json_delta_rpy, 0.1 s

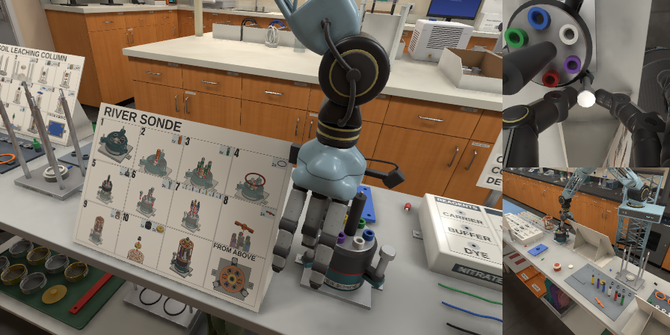R 400 -505 128, -1 0 -100, -93 36 0, 17, tips 0 -22 175, 30 95 176, 0 19 177, -30 95 176. Base. Camera 3 -413 480, 86 6 -51, 11 -99 6

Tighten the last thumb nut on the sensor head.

{"arm": {"position": {"x": 0.0, "y": 0.0, "z": 0.5}, "grip": 0.02, "thumb": {"thumb_x": 0.0, "thumb_y": -13.9, "thumb_z": 6.4}, "middle": {"middle_x": 0.0, "middle_y": 19.9, "middle_z": 12.0}}}
